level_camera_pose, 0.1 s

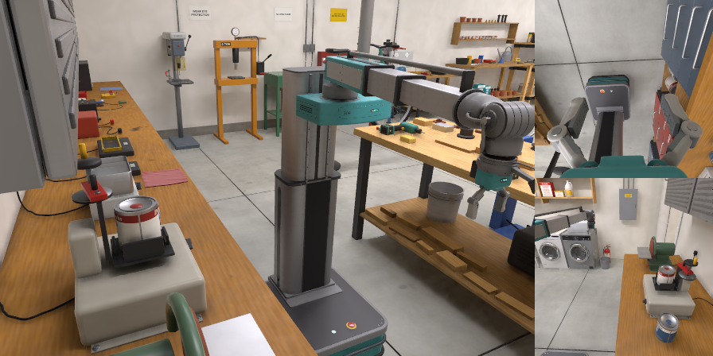R 444 358 708, 0 100 0, -91 0 -41, 70. Camera 699, 0 37 93, 100 0 0
R611590427500600500409500459070

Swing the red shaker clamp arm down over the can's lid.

hold
